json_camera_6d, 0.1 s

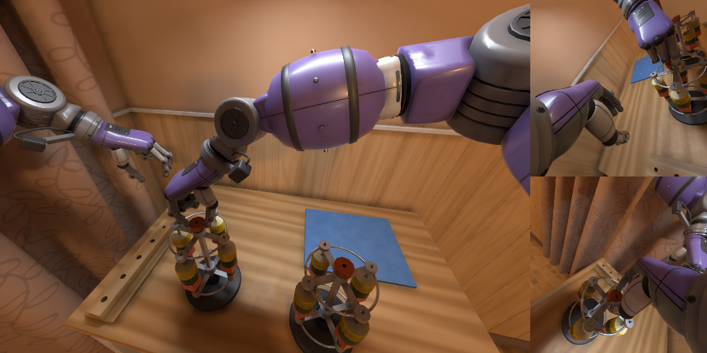R -135 88 385, 0 82 57, -100 1 -2, 13, tips 19 28 124, 17 68 125, 7 45 63, -10 43 55. L -276 -6 475, 10 74 67, -92 32 -22, 39, tips 15 -20 124, 24 -74 125, 7 -74 125, -10 -40 66. Base. Camera 528, 0 -82 -57
{"right": {"position": [-0.135, 0.088, 0.385], "rotation": [0.027, 0.571, -0.821, -1.000, 0.014, -0.023], "gripper": 0.013, "thumb": [0.019, 0.028, 0.124], "index": [0.017, 0.068, 0.125], "middle": [0.007, 0.045, 0.063], "ring": [-0.010, 0.043, 0.055]}, "left": {"position": [-0.276, -0.006, 0.475], "rotation": [0.374, 0.593, -0.713, -0.922, 0.319, -0.219], "gripper": 0.039, "thumb": [0.015, -0.020, 0.124], "index": [0.024, -0.074, 0.125], "middle": [0.007, -0.074, 0.125], "ring": [-0.010, -0.040, 0.066]}, "base": [0.000, 0.000, 0.000]}

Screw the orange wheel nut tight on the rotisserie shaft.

{"right": {"position": [-0.136, 0.089, 0.384], "rotation": [0.055, 0.570, -0.820, -0.998, 0.030, -0.046], "gripper": 0.000, "thumb": [0.024, 0.057, 0.113], "index": [0.020, 0.040, 0.115], "middle": [0.007, 0.044, 0.063], "ring": [-0.010, 0.042, 0.056]}, "left": {"position": [-0.276, -0.005, 0.474], "rotation": [0.374, 0.594, -0.713, -0.922, 0.319, -0.218], "gripper": 0.039, "thumb": [0.015, -0.020, 0.124], "index": [0.024, -0.073, 0.125], "middle": [0.007, -0.073, 0.125], "ring": [-0.010, -0.040, 0.065]}, "base": [0.000, 0.000, 0.000]}
